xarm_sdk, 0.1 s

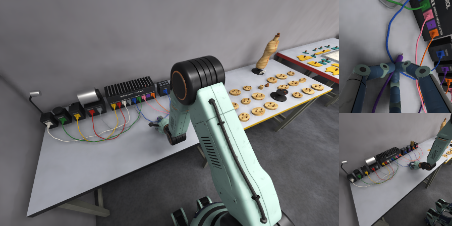R 553 47 16, 84 6 -54, 33 -85 42, 1, tips 0 -9 142, 6 3 145, -9 4 145. Base. Camera 47 181 681, 62 -24 -75, -37 -93 0
arm.set_servo_cartesian([553.4, 46.9, 16.2, 142.5, -46.7, 50.5])
arm.set_gripper_position(7)
arm.move_thumb(0.0, -9.3, 142.4)
arm.move_index(6.3, 2.9, 144.9)
arm.move_middle(-8.7, 3.7, 145.2)
base.move(0.0, 0.0, 0.0)

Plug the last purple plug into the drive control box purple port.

arm.set_servo_cartesian([553.3, 46.9, 16.5, 142.6, -46.7, 50.5])
arm.set_gripper_position(0)
arm.move_thumb(0.0, -3.7, 138.5)
arm.move_index(5.2, 2.9, 144.7)
arm.move_middle(-7.3, -1.2, 143.2)
